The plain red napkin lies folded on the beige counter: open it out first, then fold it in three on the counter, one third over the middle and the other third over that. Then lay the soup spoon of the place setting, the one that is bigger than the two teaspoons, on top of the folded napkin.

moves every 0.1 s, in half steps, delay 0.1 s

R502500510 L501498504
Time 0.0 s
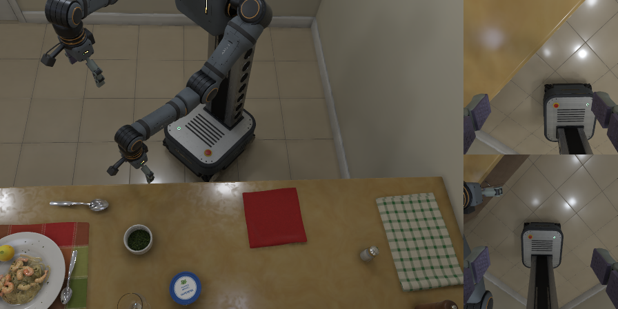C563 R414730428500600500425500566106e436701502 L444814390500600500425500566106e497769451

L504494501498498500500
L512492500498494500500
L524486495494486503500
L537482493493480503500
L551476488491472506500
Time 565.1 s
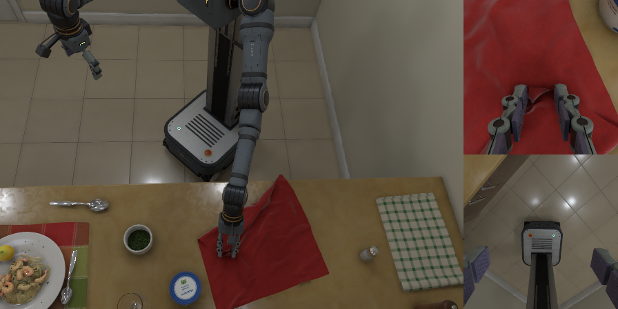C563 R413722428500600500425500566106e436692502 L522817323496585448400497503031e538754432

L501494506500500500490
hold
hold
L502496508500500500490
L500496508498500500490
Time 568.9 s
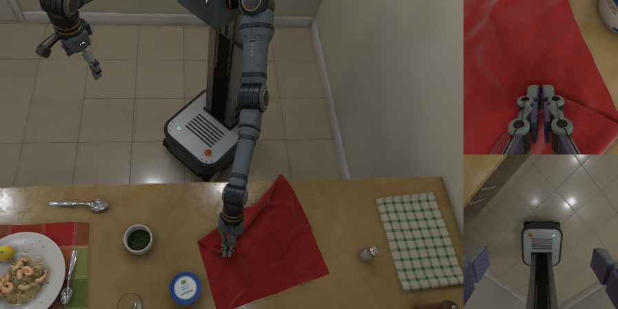C563 R414722428500600500425500566106e436692502 L523817323497585447400498503004e538754432

hold
hold
hold
hold
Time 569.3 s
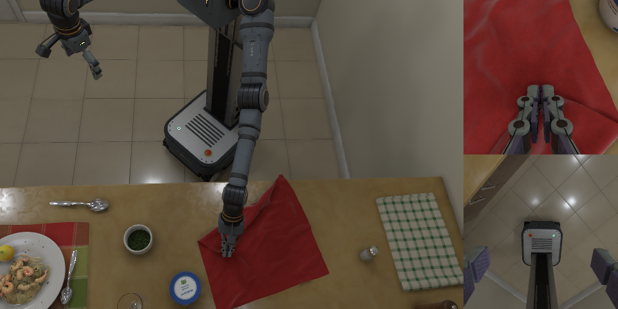C563 R414722428500600500425500566106e436692502 L523817323497585447400498503002e538754432

hold
hold
hold
hold
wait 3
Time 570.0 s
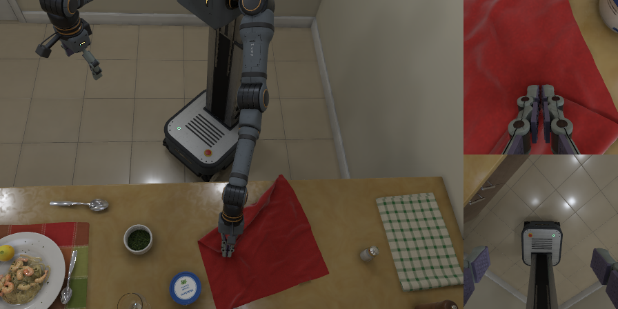C563 R414722428500600500425500566106e436692502 L523817323497585447400498503003e538754432

hold
hold
hold
hold
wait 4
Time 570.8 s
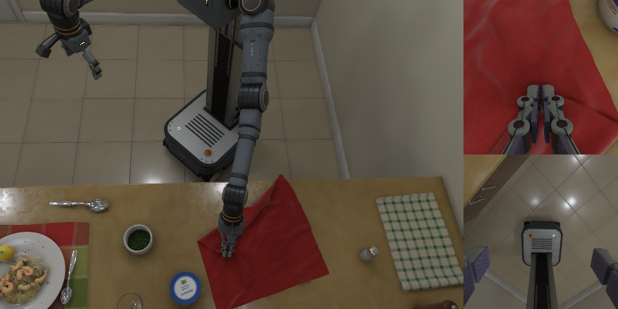C563 R414722428500600500425500566106e436692502 L523817323496585447400498503003e538754432

hold
hold
hold
hold
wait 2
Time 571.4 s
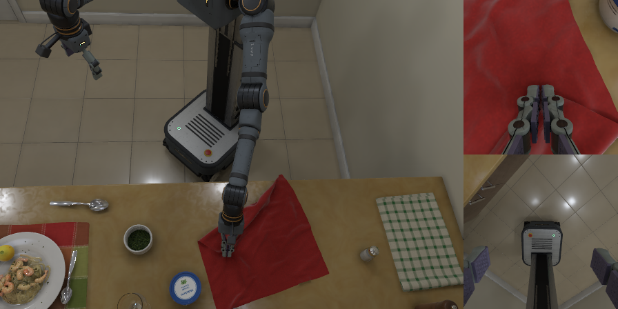C563 R414722428500600500425500566106e436692502 L523817323496585447400498503003e538754432

hold
L500492510
L499486515502500502500
L496478519503500504500
L492472524505502505500
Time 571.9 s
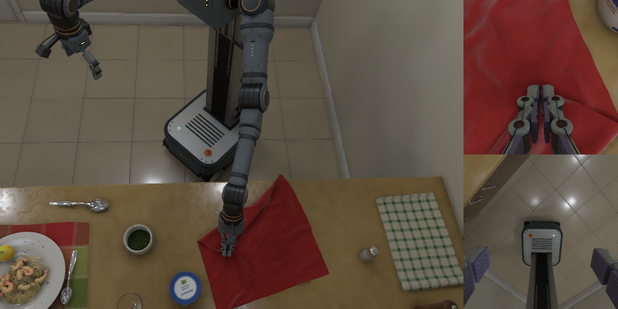C563 R413722428500600500425500566106e436692502 L522816323496585448400497503003e539755433

L489466529507502505500
L486462531509502504500
L482458532511502502500
L480460532510500500500
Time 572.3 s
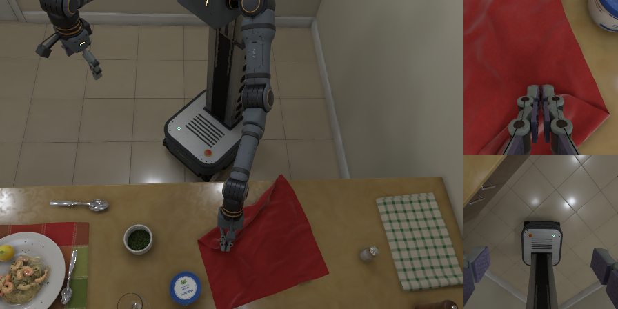C563 R414722428500600500425500566106e436692502 L521812327494587451400495504003e542758435

L477462531510500500500
L477466529508500500500
L480472524
L485480519506500499500
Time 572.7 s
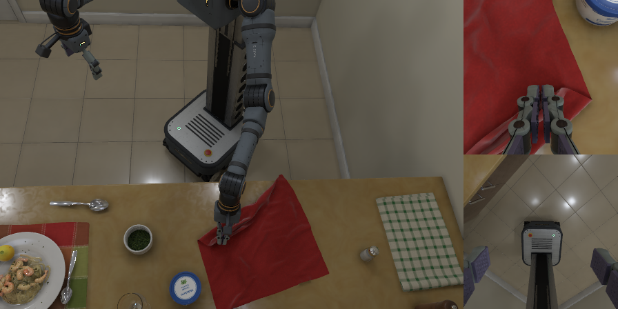C563 R413722428500600500425500566106e436692502 L518807331494589455400495503003e544758435

L490486514504500499500
hold
hold
hold
